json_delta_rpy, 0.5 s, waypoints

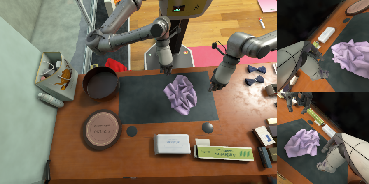R 479 -149 147, 0 0 -100, 99 14 0, 24, tips 14 23 134, 16 79 136, 7 47 80, -11 44 71. L 588 71 146, 0 0 -100, -92 40 0, 24, tips 14 -23 134, 17 -79 136, 7 -47 80, -11 -43 71. Camera 882 -266 856, -36 -5 -93, 3 100 -7

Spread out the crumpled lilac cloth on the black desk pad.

{"right": {"position": {"x": 9.9, "y": 108.4, "z": -78.0}, "rotation": {"roll": -0.1, "pitch": 0.2, "yaw": -7.9}, "thumb": {"thumb_x": -0.2, "thumb_y": -0.6, "thumb_z": -0.2}, "index": {"index_x": 0.3, "index_y": 0.3, "index_z": 0.2}, "middle": {"middle_x": -0.1, "middle_y": 0.4, "middle_z": -0.2}, "ring": {"ring_x": 0.0, "ring_y": 0.0, "ring_z": 0.3}}, "left": {"position": {"x": 47.2, "y": -50.7, "z": -78.2}, "rotation": {"roll": 0.1, "pitch": -0.2, "yaw": -1.0}, "thumb": {"thumb_x": 0.4, "thumb_y": 0.2, "thumb_z": 0.0}, "index": {"index_x": -0.1, "index_y": -0.2, "index_z": 0.0}, "middle": {"middle_x": 0.0, "middle_y": 0.0, "middle_z": 0.1}, "ring": {"ring_x": 0.7, "ring_y": -0.1, "ring_z": -0.2}}}
